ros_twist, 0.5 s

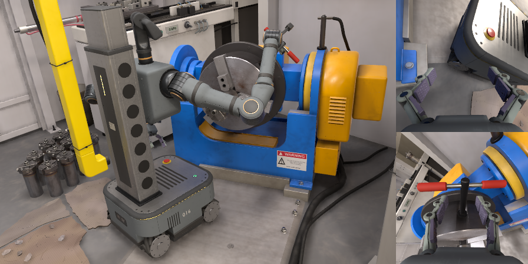R 574 -267 830, 78 50 -38, 15 -73 -67, 61. L 209 280 256, -10 -76 -65, -87 -24 42, 106. Camera -794 -1306 1267, 57 69 -45, 74 -67 -8

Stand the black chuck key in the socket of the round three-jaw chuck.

right_twist: {linear: {x: -0.096, y: -0.034, z: 0.134}, angular: {x: -0.08, y: 0.16, z: -0.17}}
right_gripper: {position: 0.061}
left_twist: {linear: {x: 0.000, y: 0.000, z: 0.000}, angular: {x: 0.00, y: 0.00, z: 0.00}}
left_gripper: {position: 0.106}
